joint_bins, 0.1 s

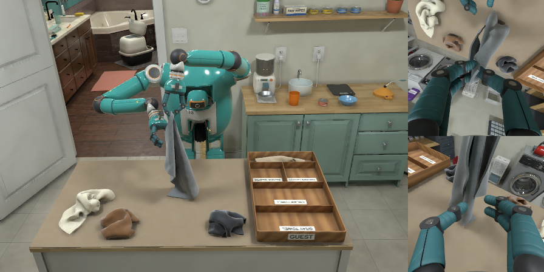R joints 50 66 -42 136 25 -63 138, 505 -145 1031, 83 33 -45, 46 -86 23, 28, tips 0 -23 145, 12 22 146, -12 22 147. L joints 126 21 -79 48 -77 84 160, 574 -93 1207, 34 -16 -93, -21 95 -24, 0, tips 0 6 143, 12 -6 145, -12 -7 145. Torso joints 480. Base. Camera 1977 69 1878, -87 -2 -48, 0 100 -3

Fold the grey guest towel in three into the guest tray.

126 119 129 125 118 122 136 55 128 128 128 128 128 128 128 128 128 128 128 128 128 128 128 128 0 128 128 128 128 128 128 128 128 128 128 128 128 128
